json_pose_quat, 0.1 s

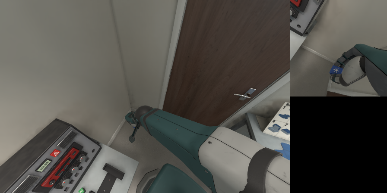R 144 435 373, 13 -12 -98, 0 99 -12, 18, tips 14 30 124, 21 64 125, 4 64 124. Base. Head 42 48. Camera -1 226 899, 50 45 -74, 67 -74 0
{"arm": {"position": [0.144, 0.435, 0.373], "rotation": [0.064, -0.004, 0.996, -0.062], "gripper": 0.018, "thumb": [0.014, 0.030, 0.124], "index": [0.021, 0.064, 0.125], "middle": [0.004, 0.064, 0.124]}, "base": [0.000, 0.000, 0.000], "head": [0.738, 0.837]}

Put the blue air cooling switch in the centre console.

{"arm": {"rotation": [0.065, -0.003, 0.996, -0.063], "gripper": 0.003, "thumb": [0.016, 0.048, 0.118], "index": [0.020, 0.051, 0.120], "middle": [0.005, 0.058, 0.122]}, "base": [0.044, 0.002, 0.114]}
